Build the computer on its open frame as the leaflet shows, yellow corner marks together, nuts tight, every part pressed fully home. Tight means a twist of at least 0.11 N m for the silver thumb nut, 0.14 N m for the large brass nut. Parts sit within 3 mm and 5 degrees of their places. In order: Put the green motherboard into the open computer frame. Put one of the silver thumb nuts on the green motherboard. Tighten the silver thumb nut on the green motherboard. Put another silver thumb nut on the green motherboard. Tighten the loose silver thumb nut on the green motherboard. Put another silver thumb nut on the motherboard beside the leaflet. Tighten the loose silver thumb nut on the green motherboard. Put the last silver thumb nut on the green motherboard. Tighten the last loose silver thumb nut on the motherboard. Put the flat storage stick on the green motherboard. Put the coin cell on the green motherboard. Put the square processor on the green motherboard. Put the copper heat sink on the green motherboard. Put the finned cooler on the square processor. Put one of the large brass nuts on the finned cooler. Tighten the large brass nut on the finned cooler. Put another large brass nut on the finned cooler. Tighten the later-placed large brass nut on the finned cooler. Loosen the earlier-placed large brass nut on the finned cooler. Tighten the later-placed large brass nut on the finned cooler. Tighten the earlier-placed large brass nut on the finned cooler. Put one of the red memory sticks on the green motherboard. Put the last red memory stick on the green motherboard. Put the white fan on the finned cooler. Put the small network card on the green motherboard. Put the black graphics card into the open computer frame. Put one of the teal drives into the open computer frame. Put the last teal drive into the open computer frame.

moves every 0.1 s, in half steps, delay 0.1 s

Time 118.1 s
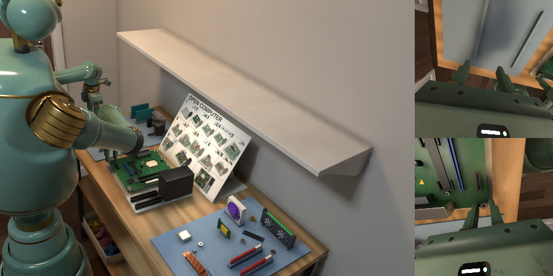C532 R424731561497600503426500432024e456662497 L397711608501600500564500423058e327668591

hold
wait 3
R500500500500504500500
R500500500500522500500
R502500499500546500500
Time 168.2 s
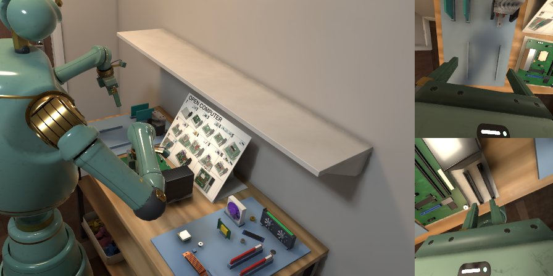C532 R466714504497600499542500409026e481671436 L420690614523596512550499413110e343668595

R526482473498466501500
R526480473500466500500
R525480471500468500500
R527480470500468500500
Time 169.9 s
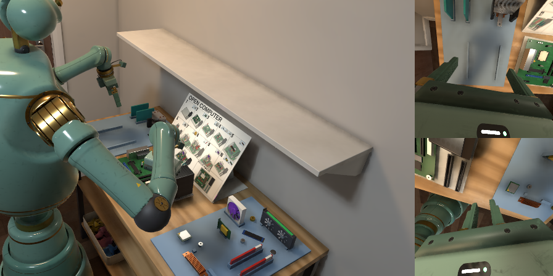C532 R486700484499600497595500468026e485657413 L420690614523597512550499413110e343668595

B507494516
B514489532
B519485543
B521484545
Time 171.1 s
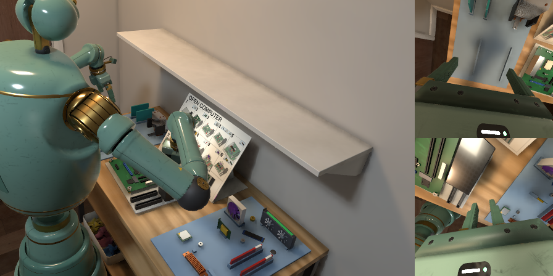C532 R498700504499600496599500485026e510657434 L411690620521596516564499423110e337668588

R497516499e520484501 L500516500e469470530
R499532498e527490502 L500532500e460468540
R500544500e525504503 L500546500e465480536
R500552500e519516503 L498554501e472492528
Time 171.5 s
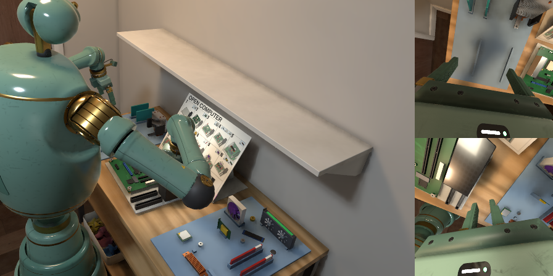C532 R498704504500600496599500485026e513655434 L411694620520597516564499423110e332663593

R502552499e514522503 L498550501e481502523
R500544500e514526503 L499542498e488510520
R500540500e513528506 L500538500e491514516
R497540499e512528504 L500538500e493514516
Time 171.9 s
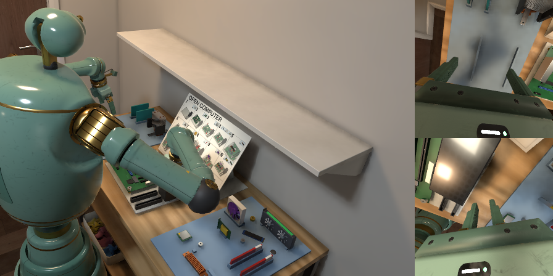C532 R498715504500600496599500485026e517660435 L411706620520597516564499423110e328664599

R499532498e512524504 L499532498e493512516
R500520500e515518505 L497520499e493506516
hold
L500498500
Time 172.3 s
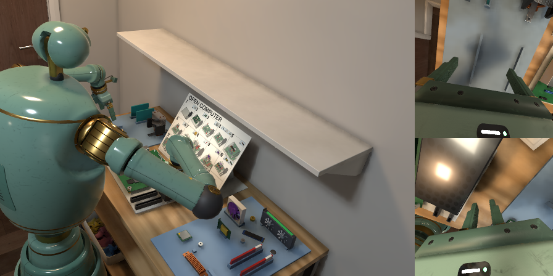C532 R498723504499600496599500485026e520665436 L411713620521596516564499423110e326666602

R499498498
hold
hold
R520500470500484500500
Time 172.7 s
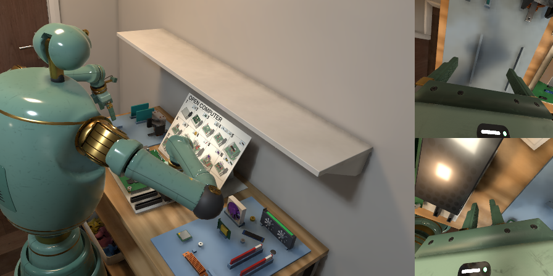C532 R498722504499600496599500485026e520665436 L411713620521596516564499423110e326666602

R538498444500468500500
R533498448500464500500
R519502467500464500500
R515502477500462500500
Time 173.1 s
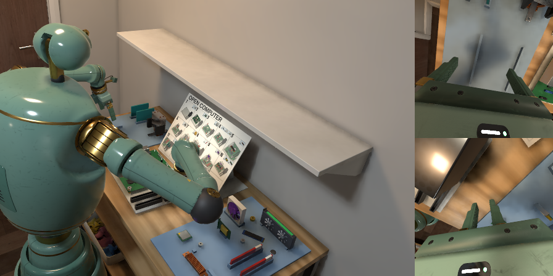C532 R504722496500600496600500504026e518659426 L411713620521596516564499423110e326666602

R515502477500462500500
R515504473500462500500
R515502473500462500500
R514502475500464500500
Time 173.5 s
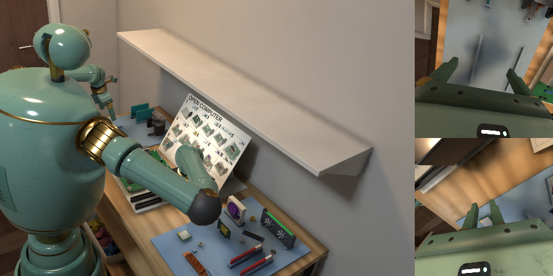C532 R507723491501600497595500532026e517655420 L411713620521596516564499423110e326666602

R512502476500464500500
R514502475500462500500
R514502475500462500500
R514502475500464500500
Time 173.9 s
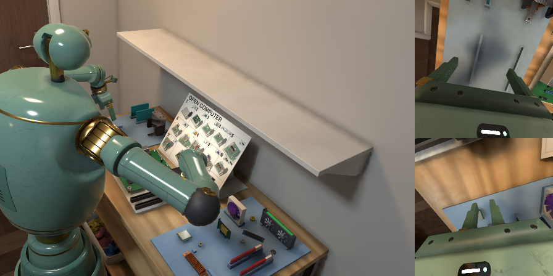C532 R510724486502600497582501558026e515650415 L411713620521596516564499423110e326666602

R516502474500464500500
R516502474500462500500
R516502474500462500500
R516500474500464500500
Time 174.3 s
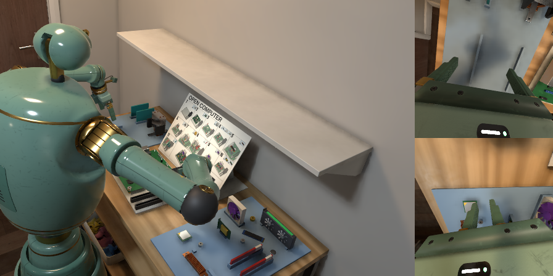C532 R513724480502600498562501578026e513646411 L411713620521596516564499423110e326666602

R514500475500464500500
R512502476500462500500
R513504473500462500500
R513502473500462500500
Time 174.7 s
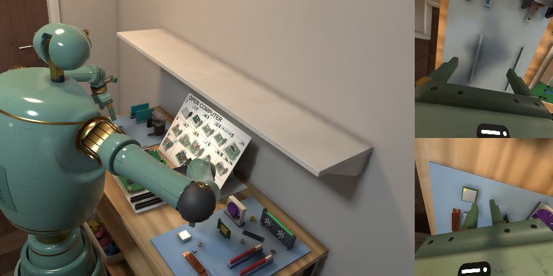C532 R516725475503600498537501593026e511641408 L411713620521596516564499423110e326666602

R514500475499464498500
R512504476502464499500
R510510477500466500500
R511512478500468500500
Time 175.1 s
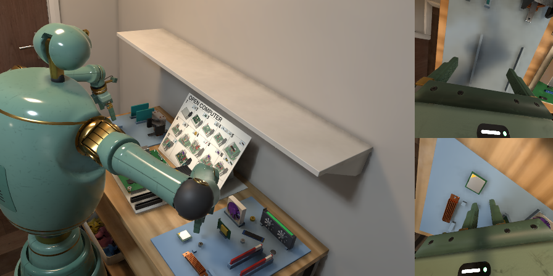C532 R519726470503600500510500600026e509636406 L411713620521596516564499423110e326666602

R509510479500466500500
R507510480500466500500
R507510480500468500500
R509510479500468500500
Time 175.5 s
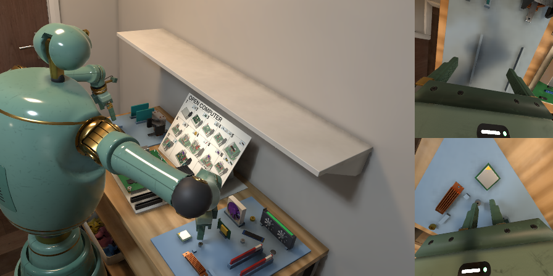C532 R521728466503600500484500599026e508634405 L411713620521596516564499423110e326666602

R509512479500468500500
R506516487500480500500
R503520497
R500514500
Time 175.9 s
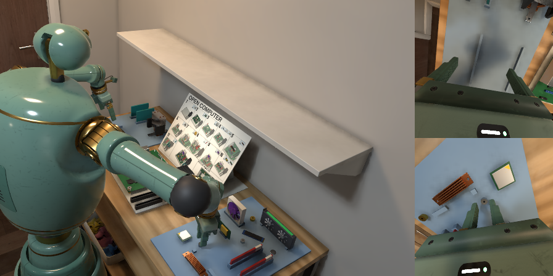C532 R522731462503600501464500593026e507633405 L411713620521596516564499423110e326666602

hold
hold
hold
hold
R498504501501500497500
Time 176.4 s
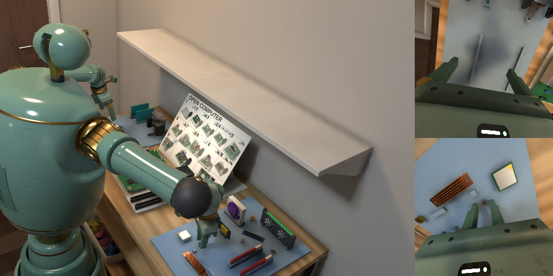C532 R522733462503600501464500593026e508635405 L411713620521596516564499423110e326666602

R496508501
R496510501
R498512501
hold
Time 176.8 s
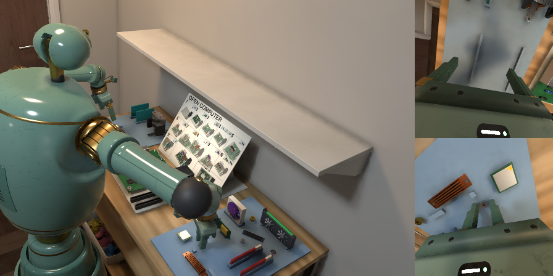C532 R522735462504600501464500593026e508635405 L411713620521596516564499423110e326666602

hold
hold
R500500500500500500474
hold
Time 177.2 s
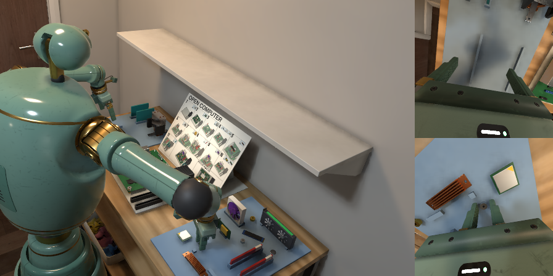C532 R522736462504600501464500593025e508636406 L411713620521596516564499423110e326666602

hold
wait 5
R497474499
R497450503500498500500
R491444525500486500500
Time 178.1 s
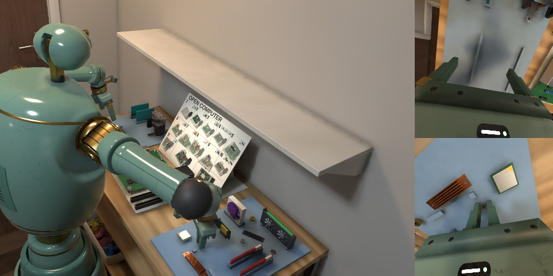C532 R522734462504600501464500593015e508635405 L411713620521597516564499423110e326666602

R482446548501474502500
R481448559499468503500
R480450564498468501500
R478458569500468500500
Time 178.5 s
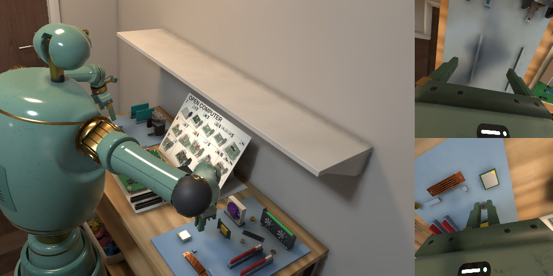C532 R519722471503600502449500586015e508635406 L411713621521597516564499423110e326666602

R476468574500468500500
R475474577500466500500
R474474575501466502500e531560563
R472472576501468502500
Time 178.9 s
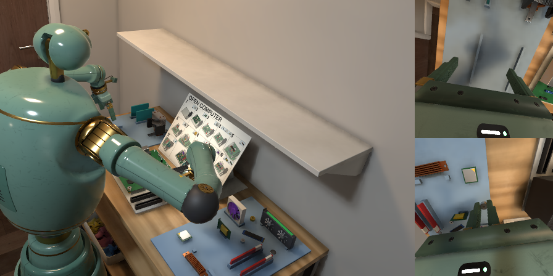C532 R513714486503600502429501570015e514648414 L411713620521597516564499423110e326666602

R473472578500468500500
R472474576500468500500
R474478575500468500500
R475486572500468500500
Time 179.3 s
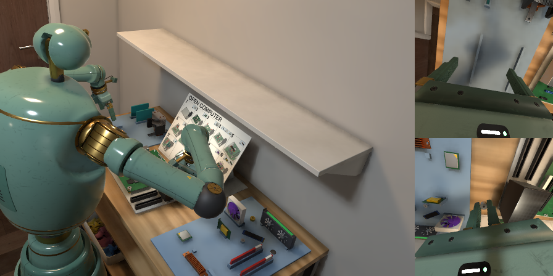C532 R507708503502600503414500550015e521658431 L411713620521597516564499423110e326666602

R473494573502470499500
R475498572502470499500
R475498572502470499500
R475498572502470499500
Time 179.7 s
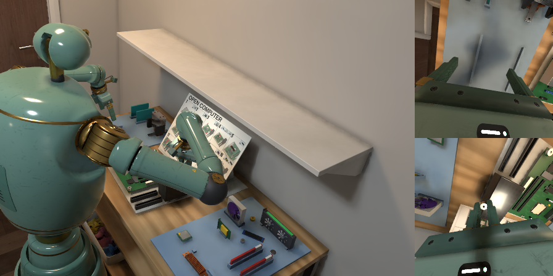C532 R501706519501600503404500528015e523664451 L411713621521597516564499423110e326666602

R476500570500472500500
R477500572500472500500
R477504572502470499500
R483518565503472501500
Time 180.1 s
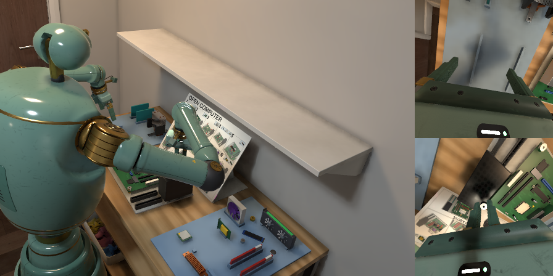C532 R496706535500600502400500506015e521666469 L411713621521597516564499423110e326666602

R492532550503476501500
R500544526502486499500
R503550507
R500552500 L499498498
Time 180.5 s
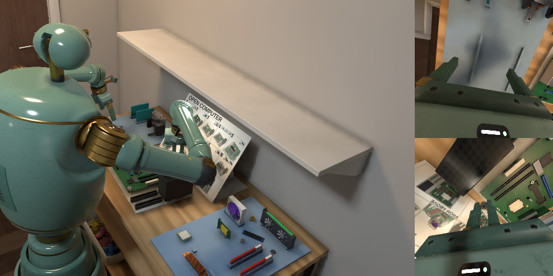C532 R493712546500600503401500489015e516673478 L411713621521597516564499423110e326666602

R497550499
R499538498
R499526498
R499512498e492516497
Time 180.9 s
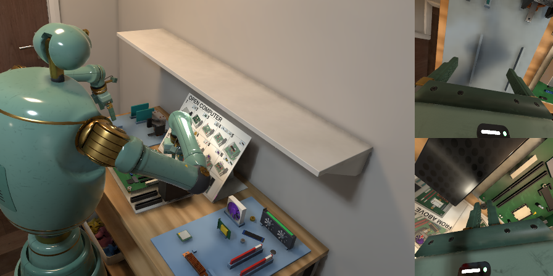C532 R493723546500600503401500489015e512680477 L411713620521597516564499423110e326666602

hold
hold
hold
R499500498
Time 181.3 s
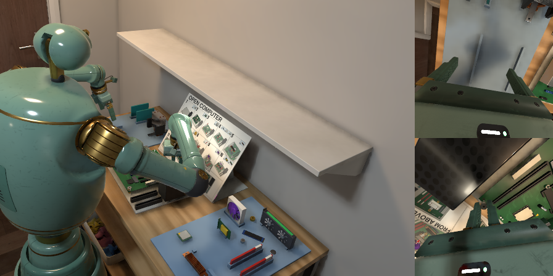C532 R493724546500600503401500489015e511682476 L411713620521596516564499423110e326666602

hold
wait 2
R500500500500496500500
R500500500500490500500
R500502500500482500500
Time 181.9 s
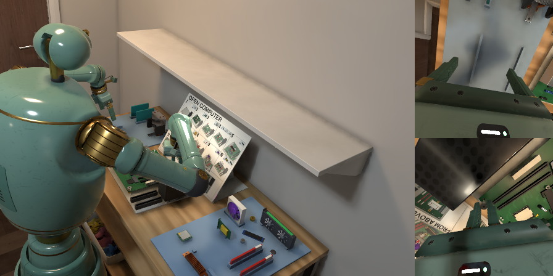C532 R493725546500600503401500488015e511682476 L411713620521596516564499423110e326666602

R498504501500476500500
R497504499500474500500
R499504498500474500500
R499504498502476499500
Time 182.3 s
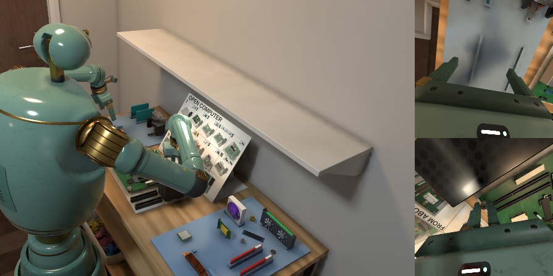C532 R493726546499600503404500471015e511683477 L411713620521597516564499423110e326666602

R500504500502476499500
R500502500500474500500
R500502500500474500500
R499504498500476500500
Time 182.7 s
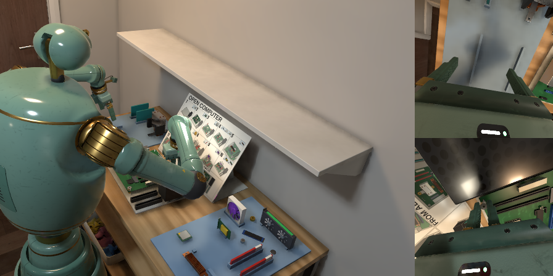C532 R493726546499600503412500453015e510685476 L411713620521596516564499423110e326666602

R499504498500476500500
R499504498500474500500
R499502498500474500500
R500502500500480500500
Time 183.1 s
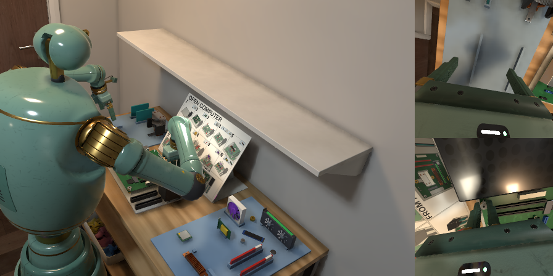C532 R493728545498600503422500437015e509686476 L411713620521596516564499423110e326666602

R500502500500488500500
R500500500500494500500
hold
hold
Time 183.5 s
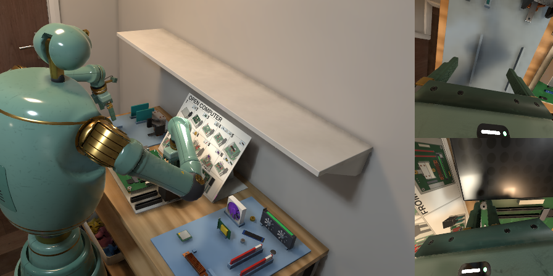C532 R493728545498600503430500429015e509686476 L411713620521597516564499423110e326666602

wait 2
R499500498
R499502498
R500504500
R500504500e493510499
R499504498
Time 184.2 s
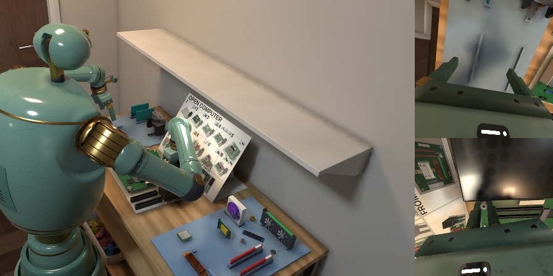C532 R493729545498600503430500429015e508687476 L411713620521596516564499423110e326666602

R499506498
R500506500
R500506500
R500504500
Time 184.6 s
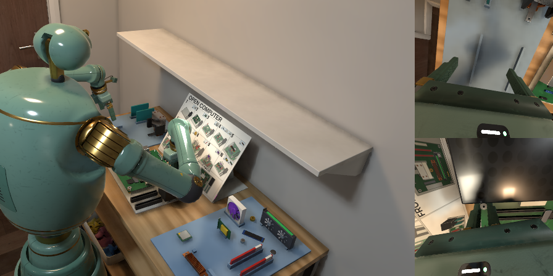C532 R493730545497600503430500429015e507688476 L411713620521596516564499423110e326666602

R500504500
hold
hold
hold
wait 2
